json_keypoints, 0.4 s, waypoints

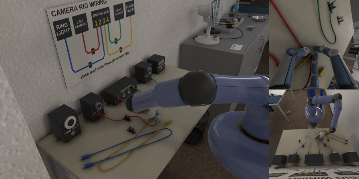R 505 44 796, 7 -71 -70, -83 -43 35, 9, tips 0 -12 144, 10 5 145, -11 9 145. Base. Camera 72 730 1456, 53 -66 -54, -80 -60 -5
{"arm": {"points": [496.6, 128.9, 880.1, 517.0, 50.0, 790.8, 493.1, 37.7, 800.9], "thumb": [0.0, -12.1, 143.9], "index": [9.6, 4.9, 145.3], "middle": [-10.9, 9.3, 145.3]}, "base": [0.0, 0.0, 0.000]}

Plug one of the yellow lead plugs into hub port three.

{"arm": {"points": [497.1, 127.5, 886.4, 513.1, 47.0, 798.3, 496.5, 38.4, 805.5], "thumb": [0.0, -2.8, 139.4], "index": [-6.8, -4.1, 135.0], "middle": [3.6, -1.9, 135.5]}, "base": [0.1, 0.0, 0.000]}
